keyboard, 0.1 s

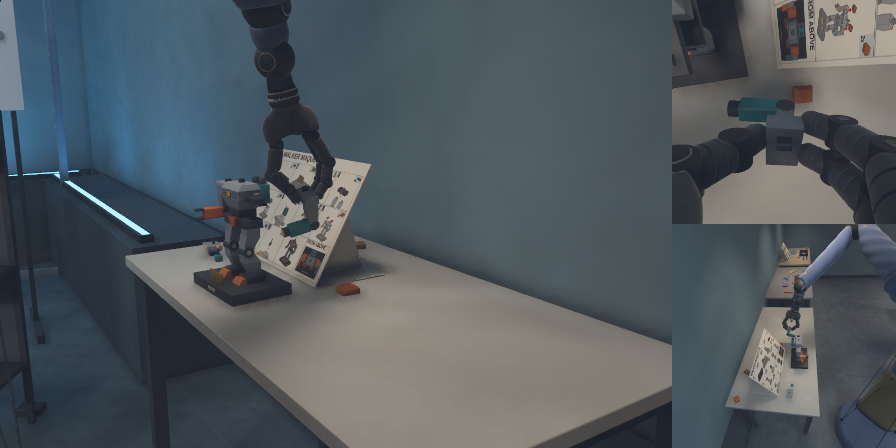R -63 206 1267, 20 97 13, 90 -23 38, 24, tips 0 -24 176, 15 22 178, -15 22 178. Base. Camera 437, 0 21 98, 100 0 0

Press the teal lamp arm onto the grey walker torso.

> a14 r4 w3 k4 q1 l1 x15
